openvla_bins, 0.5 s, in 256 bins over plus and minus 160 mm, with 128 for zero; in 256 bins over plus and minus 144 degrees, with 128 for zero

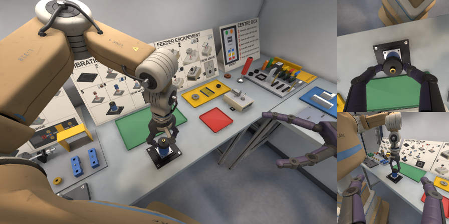R 260 58 337, -93 0 36, 27 -67 69, 126, tips 0 -74 146, 0 74 147. L -18 114 527, 0 68 73, -91 31 -28, 42, tips 0 29 147, 0 -29 147. Base. Camera 549, 0 -68 -74

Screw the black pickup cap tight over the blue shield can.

128 128 128 128 128 128 255 128 128 128 128 128 128 127 128 128 128 160 162 50 128 111 120 128 153 115 128 128 128
